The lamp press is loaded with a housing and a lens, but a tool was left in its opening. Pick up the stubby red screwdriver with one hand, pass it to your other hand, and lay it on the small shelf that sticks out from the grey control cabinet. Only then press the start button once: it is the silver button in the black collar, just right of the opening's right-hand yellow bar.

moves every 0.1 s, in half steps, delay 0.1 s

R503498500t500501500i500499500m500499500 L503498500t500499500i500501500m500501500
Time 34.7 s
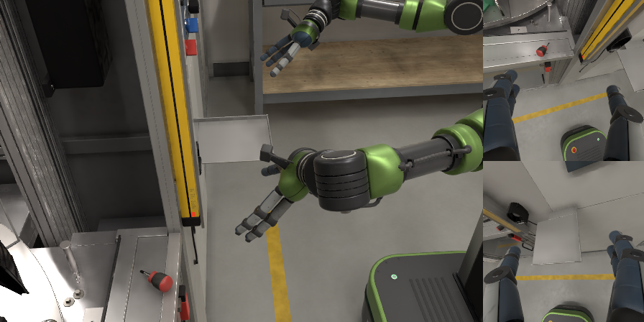C538 R515650545426563476491525596126t500425646i512574647m488574647e636615544 L504651415438574527527488595126t500575645i512426647m488426647e612609418

R506500495504496502500t500509500i500491500m500491500 L500494500t500491500i500509500m500509500
R515500489508488504500t500512500i500488500m500488500 L494488499498502501500t500488500i500512500m500512500
R525500477514478509500t500511500i500489500m500489500 L486482498497502502500t500489500i500511500m500511500
R534500468519468513500t500510499i500490499m500490499 L482478499497502502500t500489500i500511500m500511500
R542502459525460517500t500511500i500489500m500489500 L478472496495504504500t500489500i500511500m500511500
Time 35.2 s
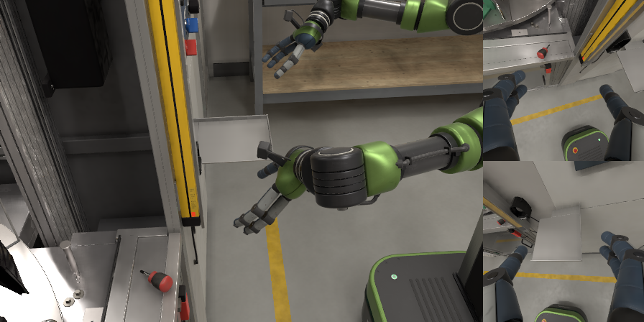C538 R518650542426561474482519596107t500437646i512561647m488561647e637615543 L502649415438574527528489595108t500563646i512438647m488438647e611608418

R549502455529454519500t500511500i500489500m500489500 L475466496495504504500t500489500i500511500m500511500
R552502452530450520500t500512500i500488500m500488500 L470460497495504506500t500489500i500511500m500511500
R554502451531448522500t500503500i500498500m500498500 L466458498495504506500t500500499i500500499m500500499
R552502452529448523500t500513500i500490500m500490500 L462452495495506506500t500492500i500506500m500506500
R552502450529448526500t500501500i500499500m500499500 L459450495494506505500t500497500i500504500m500504500
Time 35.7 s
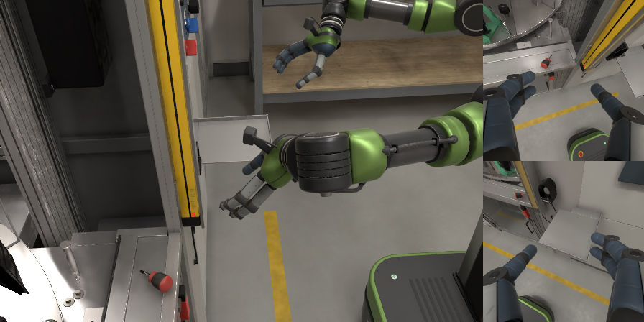C538 R528651532428557461448493585080t500451646i512548647m488548647e641615542 L495641414436573526531493595084t500551646i512450647m488450647e606606416

R554502451528448524500t500511499i500491499m500491499 L457446492492506506500t500495500
R552500452527448527500t500500499i500499500m500499500 L458446493493506508500t500493500i500506500m500506500
R552500452526448526500t500499500 L458446493493508508500t500482498i500513499m500513499
R552500452524448527500i500502500m500502500 L458446493493506508500t500495500i500504500m500504500
R551500455521448529500 L456444495492506506500t500504500i500498500m500498500
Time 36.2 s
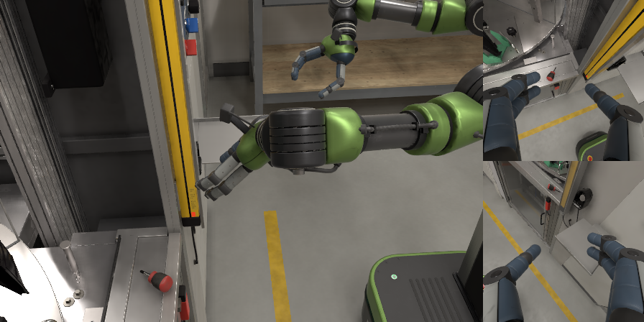C538 R539651521435553445424464555070t500456645i512543647m488543647e646615541 L485630412434571526536500593059t500537645i512461646m488461646e597600413

R551498455521448532500 L456446495492506506500
R550498456519448533500 L458444496493506508500i500495500m500495500
R548496457518446531500 L459446495493506508500
R549496459515446531500 L459446495493506508500
R548492460514446532500 L458446493492506506500
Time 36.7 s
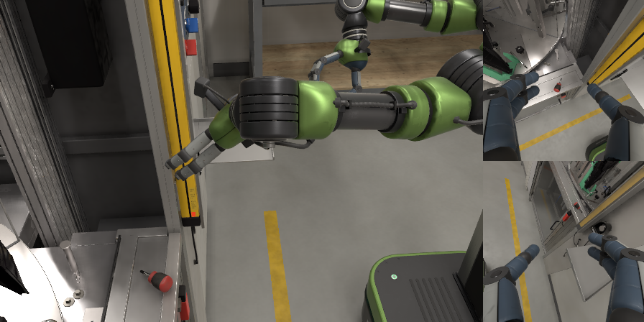C538 R550651510448548429422440516072t500455646i512544646m488544646e651615541 L475618411432569525540507591072t500545646i512456647m488456647e588593411

R548492460512446533500 L461448494493504508500
R546492461512446533500 L464452494495504506500
R546490464509446533500 L469458495495504506500
R542488467507446530500 L473460497
R540488471506448528500 L478466496495502504500
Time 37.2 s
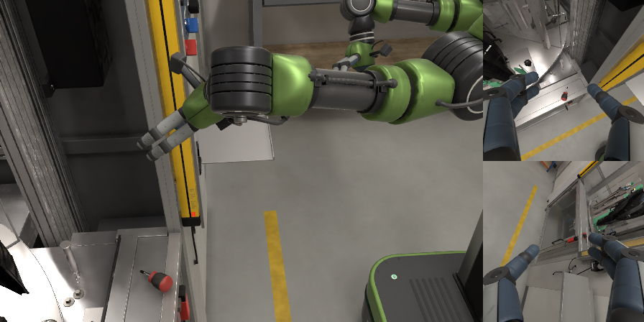C538 R561649502469545416440422481072t500455646i512544646m488544646e654614542 L467608409430567524543513589072t500545645i512456647m488456647e579585409

R534488475505452524500 L480470497495502504500
R527490480503460518500 L484476499
R521490485502470513500 L487480499498502504500
R516492491500480507500 L493486500
hold
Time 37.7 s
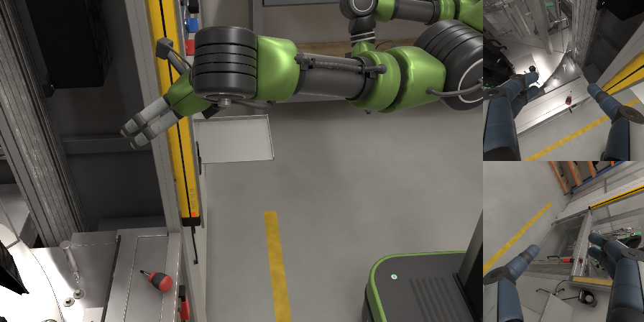C538 R567647496489544411461415463072t500455646i512544646m488544646e653614543 L462603409429566524544516588072t500545645i512456647m488456647e575580408

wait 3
R501500502
hold
hold
L505496504
hold
hold
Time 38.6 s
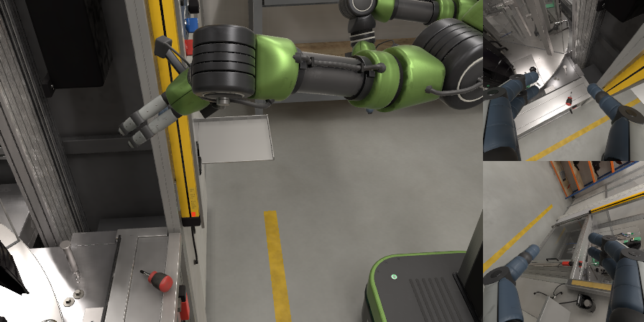C538 R568647496492544410463415462072t500455646i512544646m488544646e653614543 L462602409428566524544516588072t500545645i512456647m488456647e575580408

hold
L503498500
R503502500 L503500500
R503506500e500508500 L503504500e497504500
R503514500e500516500 L503514500e497512500
R501524502e497526500 L504522502e497522500
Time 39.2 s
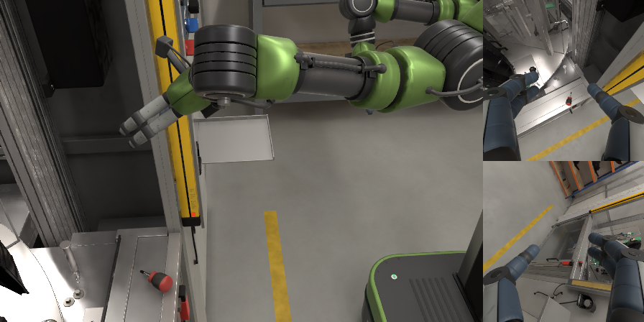C538 R568648496492544410463415462072t500455646i512544646m488544646e653615543 L462603409428566524544516588072t500545645i512456647m488456647e575580408

R501532502e497534500 L504530502e497530500
R501540502e497542500 L504538502e497538500
R501548502e500548500 L503548500e497544500
R503556500e500550500 L501556502e497548500
R503560500e500552500 L501560502e497548500
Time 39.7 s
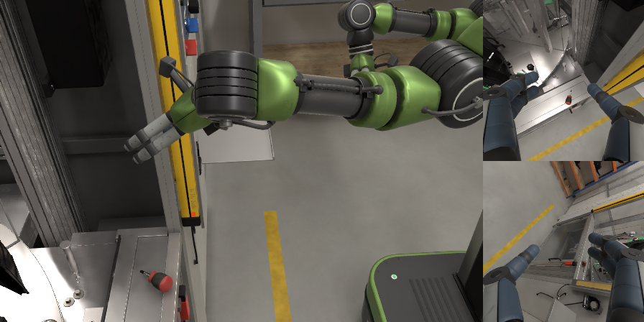C538 R568656496491544410463415462072t500455646i512544646m488544646e653622543 L463611409429566524544516588072t500545645i512456647m488456647e575588408

R503556500e500552500 L503554500e497548500
R501554502e497552500 L504552502e497548500
R501550502e497550500 L504548502e497548500
R501546502e497550500 L504546502e497546500
R501546502e500550500 L503546500e497546500
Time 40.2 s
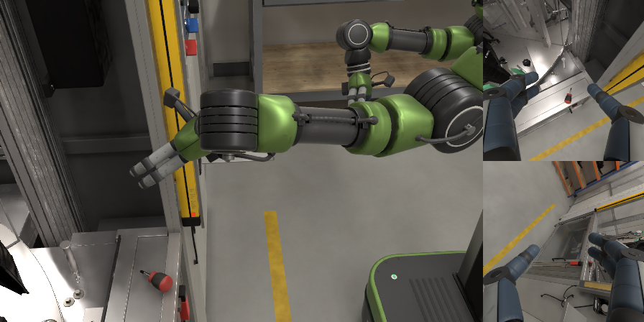C538 R568669496492544410463415462072t500455646i512544646m488544646e653633543 L462624409429566524544516588072t500545645i512456647m488456647e575599408

R503546500e500550500 L503546500e497546500
R503550500e500550500 L503548500e497546500
R503548500e500550500 L501546502e497546500
R501548502e497550500 L501546502e497546500
R501546502e497550500 L502546503e497546500
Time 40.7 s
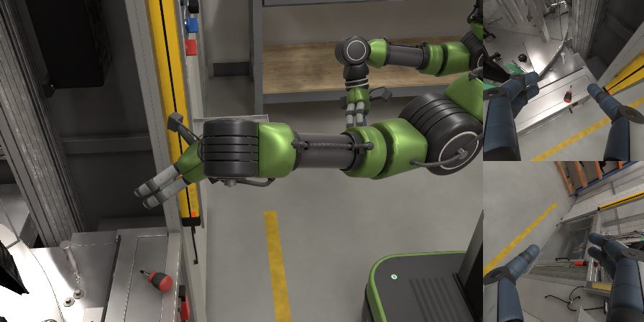C538 R568679496491544410463415462072t500455646i512544646m488544646e653644543 L462635409428566524544516588072t500545645i512456647m488456647e575610408

R501546502e497550500 L504546502e497546500
R503546500e500550500 L504546502e497546500
R503550500e500550500 L503548500e497546500
R503552500e500550500 L503548500e497546500
R501550502e497550500 L503548500e497546500
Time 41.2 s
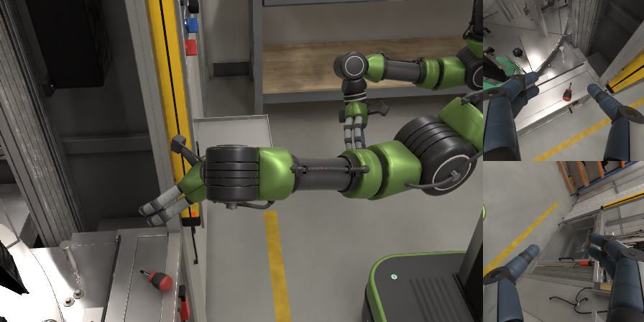C538 R568690496491544410463415462072t500455646i512544646m488544646e653655543 L463645409429566524544516588072t500545645i512456647m488456647e575621408

R501548502e497550500 L503546500e497546500
R501546502e497550500 L501546502e497546500
R501546502e498550501 L501546502e497546500
R501546502e498550501 L501544502e497546500
R501548502e500550500 L503548500e497546500
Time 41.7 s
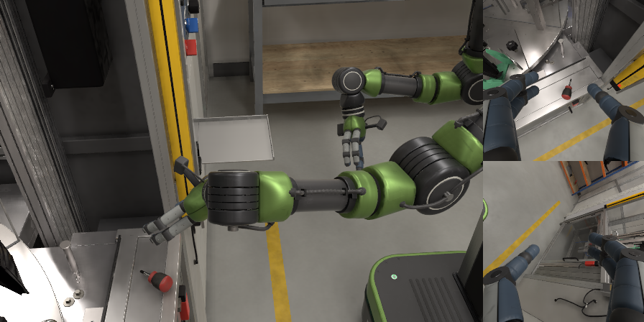C538 R568701496492544410463415462072t500455646i512544646m488544646e653665543 L462656409428566524544516588072t500545645i512456647m488456647e575631408

R503548500e500550500 L503546500e497546500
R502550499e500550500 L504548502e497548500
R502550499e498550501 L504548502e497548500
R501550502e497550500 L502548503e497546500
R501548502e500550500 L501548502e497546500
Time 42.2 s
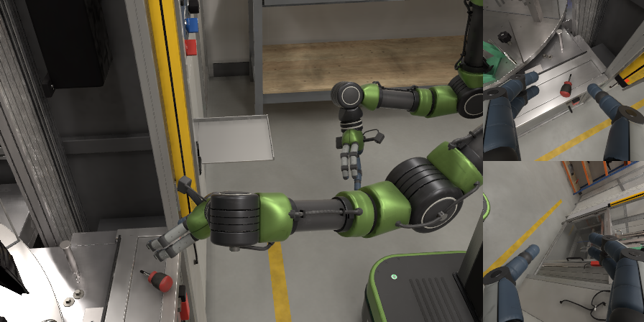C538 R568712496491544410463415462072t500455646i512544646m488544646e653676543 L463667409429566524544516588072t500545645i512456647m488456647e575642408

R501546502e500550500 L501546502e497546500
R501546502e500550500 L503546500e497546500
R503546500e500550500 L503544500e497546500
R501548502e500550500 L503546500e497546500
R501548502e500550500 L503546500e497546500
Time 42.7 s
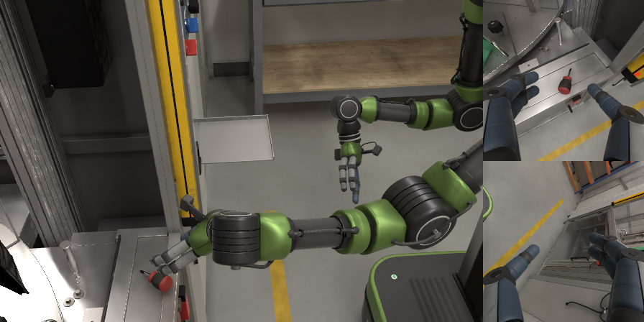C538 R568722496491544410463415462072t500455646i512544646m488544646e653687543 L463678409429566524544516588072t500545645i512456647m488456647e575653408

R500548500e498550501 L501546502e497546500
R500544500e498550501 L501544502e497546500
R502538499e498550501 L501538502e494544499
R503530500e500544500 L503528500e496538498
R503522500e500530500 L503518500e497526500
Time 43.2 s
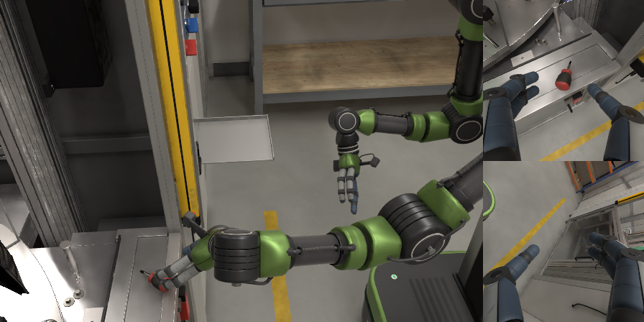C538 R568732496491544411463415462072t500455646i512544646m488544646e652698543 L462688409429566524544516588072t500545645i512456647m488456647e575664408

Re500516500
hold
hold
hold
L494514505499500498500
L483530507
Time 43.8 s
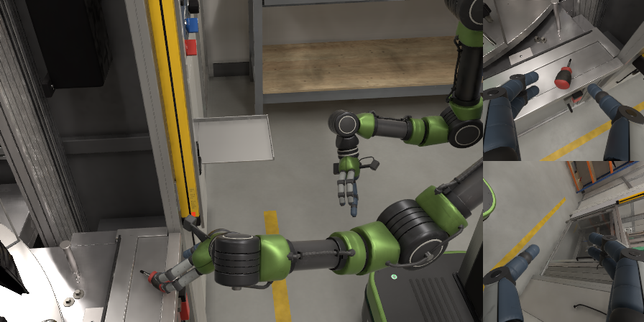C538 R568734496491544410463415462072t500455646i512544646m488544646e653702543 L463689409428566524544516588072t500545645i512456647m488456647e575667408

L474546512
L471554511499500498500t500496500i500504500m500504500
L473550510i500503500m500503500
L479540508t500488499i500509500m500509500
L485532506t500495500i500505500m500505500
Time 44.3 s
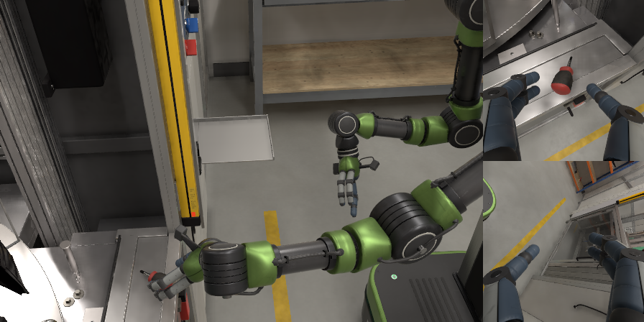C538 R568734496492544410463415462072t500455646i512544646m488544646e652702543 L457699411429567524545516588068t500543646i512458647m488458647e571663408

L489524505t500496500i500505500m500505500
L494514505t500493499i500506499m500506499
Lt500500501i500502500m500502500
Lt500501500
Lt500497501i500503501m500503501
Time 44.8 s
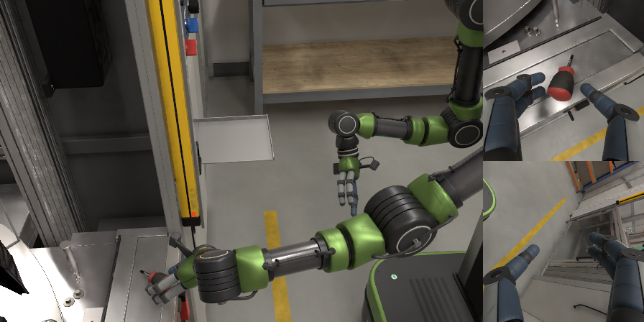C538 R568734496492544410463415462072t500455646i512544646m488544646e653702543 L454704412429567524545516588050t500533645i512466646m488466646e568659408

Lt500495500i500505500m500505500
Lt500495500
Lt500495500i500505500m500505500
Lt500495500i500505500m500505500
L503500500t500495500i500505500m500505500
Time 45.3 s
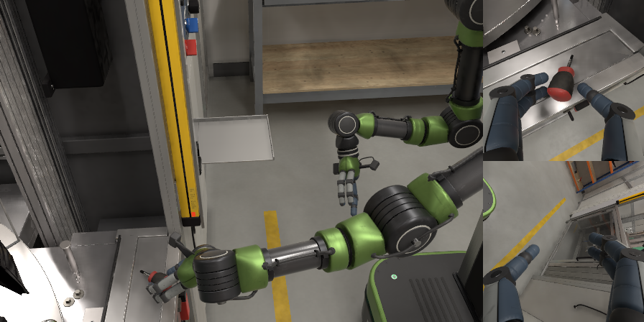C538 R568734496492544410463415462072t500455646i512544646m488544646e653702543 L454704412429567524545516588041t500529645i512471647m488471647e568659409

Lt500495500i500505500m500505500
Lt500495500i500505500m500505500
Lt500495500i500505500m500505500
Lt500499500i500501500m500501500
Lt500490496i500508497m500508497
Lt500480491i500516494m500516494
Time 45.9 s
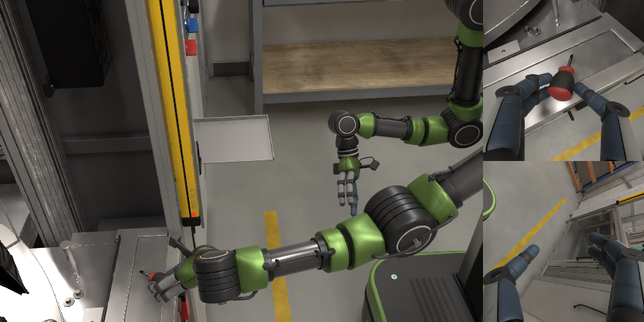C538 R568734496492544410463415462072t500455646i512544646m488544646e652702543 L454704411429567524545516588031t500524646i512476647m488475647e568659409

Lt500477490i500518494m500518494
Lt500483494i500514496m500514496
Li500515496
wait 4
L501496502
hold
hold
hold
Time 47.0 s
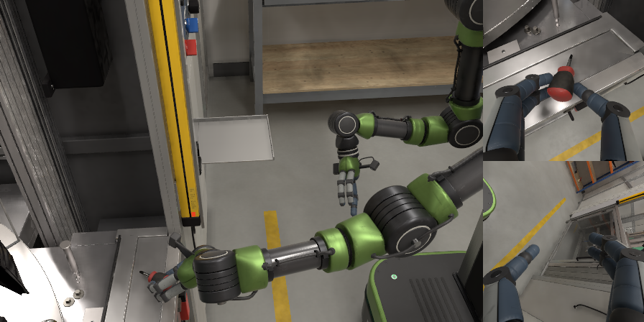C538 R568734496492544410463415462072t500455646i512544646m488544646e653702543 L454704412429567523545516588028t500522644i512477646m488477646e568659409

R495502506498506501500 L511478505
R488504511497510502500 L525460507506500501500
R487504512497510500500 L555450517511500502500
R489502508498506497500 L585456525517500503500
R494500505499504496500 L613474536520500503500t500481492i500517494m500516495
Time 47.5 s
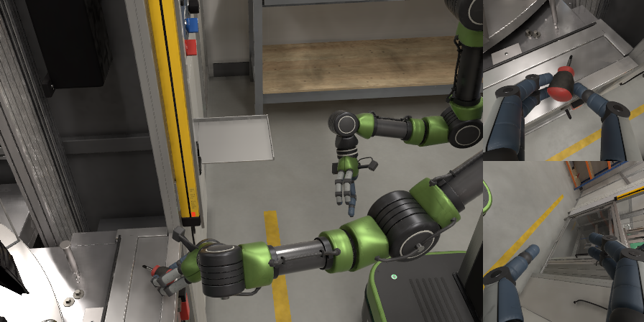C538 R566735497488543410462415465072t500455646i512544646m488544646e653702543 L458699413429566525544514588028t500522644i512477646m488477646e572664409

L629492542520500503500t500478491i500519493m500518494
L637510549520502500500t500476489i500521492m500520493
L635524553519502499500
L628536560519504496500
L623546567520506493500
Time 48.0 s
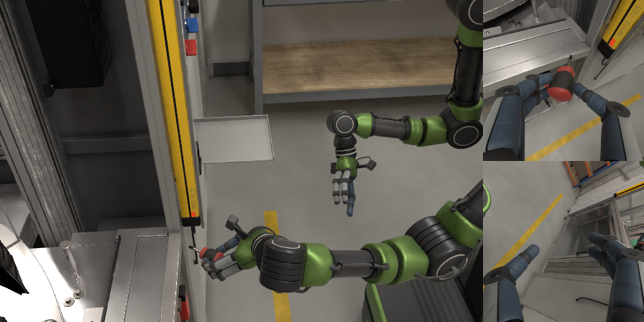C538 R565735498487543410460415466072t500455646i512544646m488544646e652702543 L484697422428561534544502590027t500521644i512477646m488477646e595687415

L616554571519508491500
L613560574519510489500
L608564577518510487500
L604564578518512487500
L602564582518514487500
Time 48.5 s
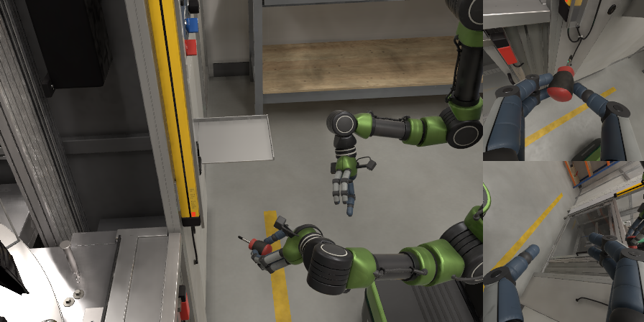C538 R565735498487543410460415466072t500455646i512544646m488544646e652702543 L509709438435561545548487587027t500521644i512477646m488477646e617698423

L602562582516514488500
L603560583518514487500
L603558583518516487500
L603556583518516487500
L603556583518516487500
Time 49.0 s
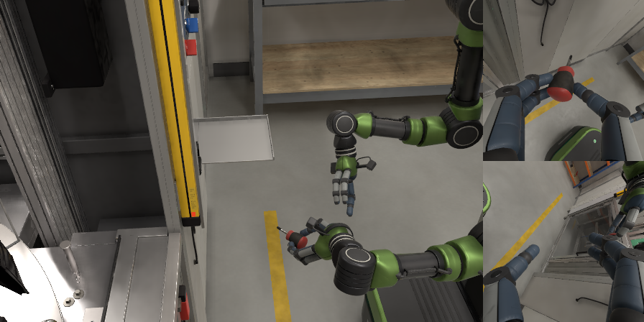C538 R565735498487543410460415466072t500455646i512544646m488544646e652702543 L532723456446560559555471579027t500521644i512477646m488477646e636702430

L603554583518516487500
L602552582517516485500
L596548574515514487500
L584542565512512489500
L565534549510508490500
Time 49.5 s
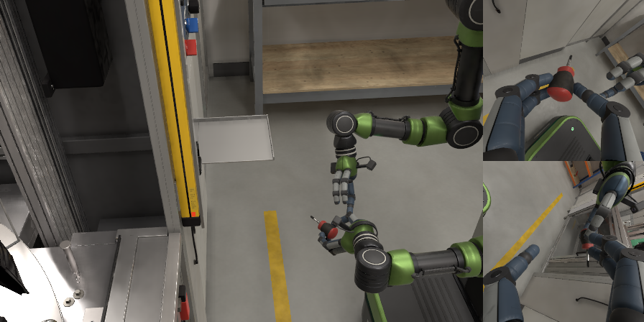C538 R565735498487543410460415466072t500455646i512544646m488544646e652702543 L554735475459556572559456568027t500521644i512477646m488477646e651703433

L549526536507506492500
L530514520
hold
Lt500477491i500522492
hold
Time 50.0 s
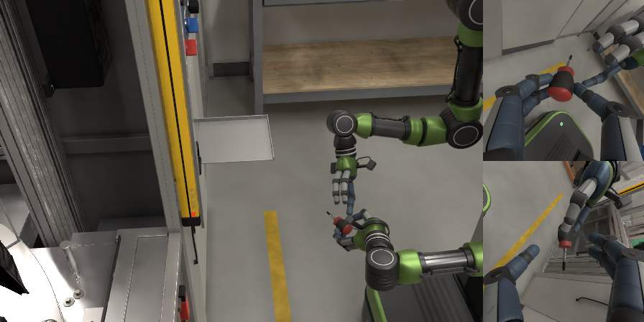C538 R565735498487543410460415466072t500455646i512544646m488544646e652702543 L564740482465554576560450563027t500521644i512477646m488477646e657702433

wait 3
R503498500 L502500499
hold
hold
R502498499
hold
hold
R502504489493502498500
R498510477488504497500
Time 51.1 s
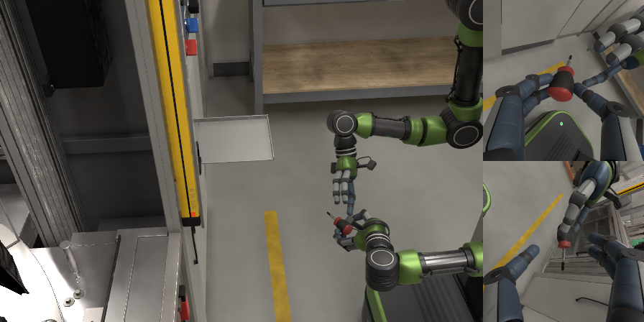C538 R565735498487543410460415466072t500455646i512544646m488544646e652702543 L564741482465554576560450563027t500521644i512477646m488478646e657702433

R499516464482506493500
R495518456480508493500t500503500i500497500m500497500
R495518456484506495500t500505500i500496500m500496500
R494516458t500503500i500497500m500497500
R496512464t500505500i500495500m500495500
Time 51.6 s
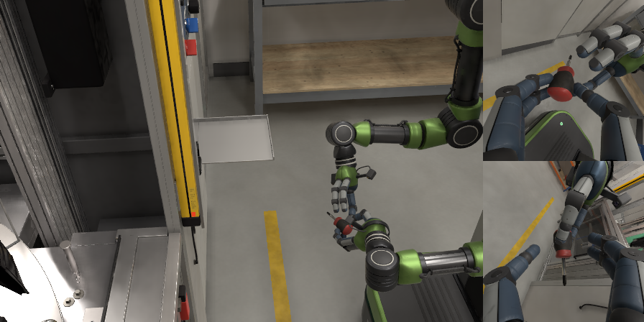C538 R564738490485533407455414477068t500457646i512542646m488542646e651702543 L564741482465554576560450563027t500521644i512477646m488478646e657702433

R498510470499500498500t500508499i500493500m500493500
Rt500503500i500497500m500497500
R501502492t500507499i500494500m500494500
Rt500498500i500501500m500501500
Rt500504500i500496500m500496500
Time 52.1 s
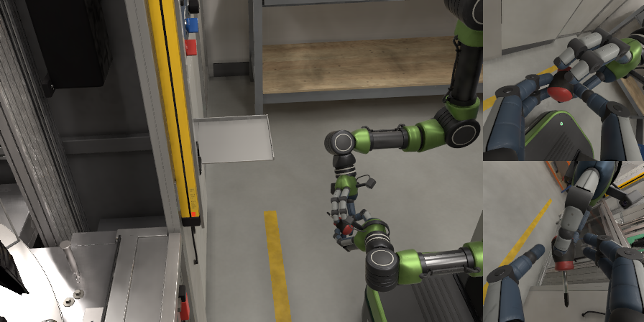C538 R564740485485531406454414479056t500463645i512537647m488537647e649702544 L564741482465554576560450563027t500521644i512477646m488478646e657702433

Rt500505500i500495500m500495500
Rt500505500i500495500m500495500
Rt500505500i500495500m500495500
Rt500505500i500495500m500495500
Ri500495500m500495500
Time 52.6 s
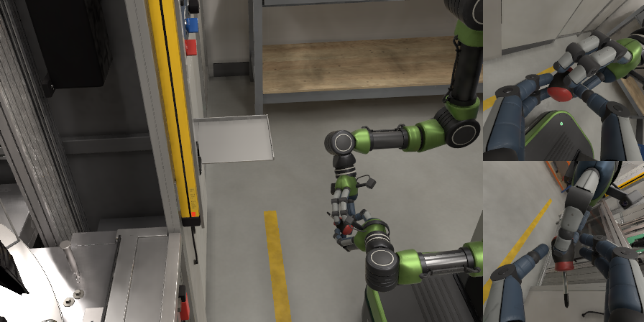C538 R564740484485531406454414479044t500470645i512531647m488531647e649702544 L564741482465554576560450563027t500521644i512477646m488478646e657702433

Rt500505500i500495500m500495500
Rt500505500i500495500m500495500
Ri500495500m500495500
Rt500502500i500495500m500495500
Rt500499500i500495500m500495500
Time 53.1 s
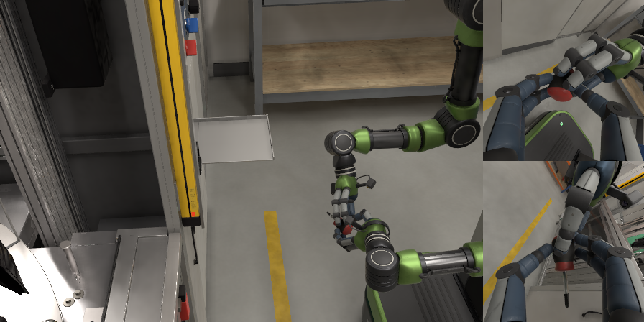C538 R564740484485531406454414479031t500476645i512523647m488523647e649702544 L564741482465554576560450563027t500521644i512477646m488478646e657702433

Ri500495500m500495500
Ri500495500m500495500
Rt500505499i500497499m500497499
Rt500516494i500490496m500490496
Rt500526490i500483493m500483493
Rt500527488i500480492m500480492
Ri500480492
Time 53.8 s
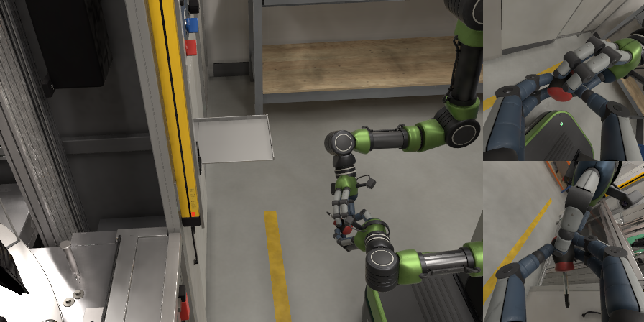C538 R564740484485531406454414479024t500477644i512519646m488519646e649702544 L564741482465554576560450563027t500521644i512477646m488478646e657702433

Rm500479492
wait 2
Lt500488496i500512496m500510497
Lt500499500i500501500m500501500
Lt500501500i500499500m500499500
Lt500503500i500497500m500497500
Lt500503500i500496500m500496500
Lt500509500i500492500m500492500
Lt500517501i500485500m500485500
L500500500i500487500
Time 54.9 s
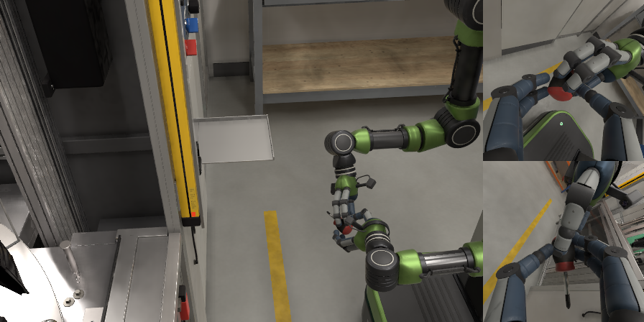C538 R564740484485531406454414479024t500478644i512519646m488519646e649702544 L564741482465554576560450563041t500528645i512470647m488471646e657702433

hold
hold
Lt500502500
hold
L505494494
L512484479
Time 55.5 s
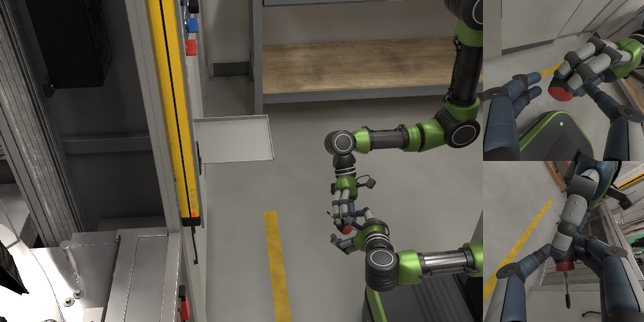C538 R564740484485531406454414479024t500478644i512519646m488519646e649702544 L564741482465554576560450563065t500542646i512459646m488460646e657702433

R498490501500504497500 L523472461496496498500
R491476504501512494500 L540460446492494496500
R481456509499524488500 L544452431488486494500
R471438514498536484500 L535444415483476490500
R460422519496544478500 L511450403482468489500
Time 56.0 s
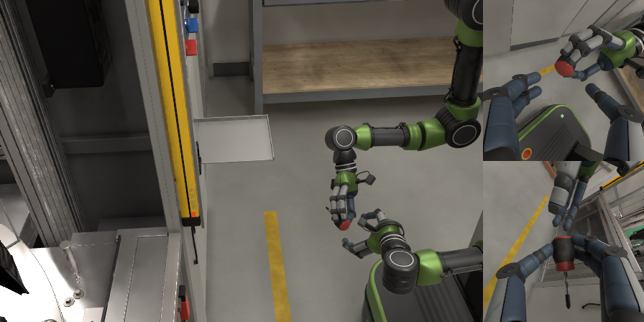C538 R561735485478532408448416484024t500478644i512519646m488519646e650702544 L570733471462559571555452568065t500542646i512459646m488460646e664701436

R449408522497550475500 L483464396485464489500
R443398524496556474500 L466486396488464494500
R441392528493558473500 L466504406492468499500
R442390530491558474500t500524490i500479492m500478491 L477514420494474502500
R442388530490558475500 L487514438495480504500
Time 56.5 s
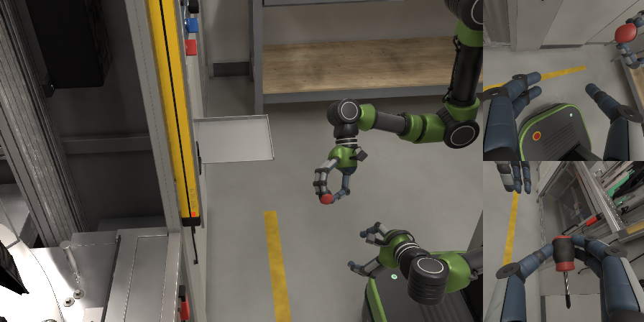C538 R549715491450537422431428511024t500478644i512519646m488519646e649702543 L566729449450567555533457584065t500542646i512459646m488460646e666700442

R445388530488558474500 L493510460497486502500
R445390530487558475500 L497504480
R444394531484558475500
R441400531482558476500
R436410531482558476500
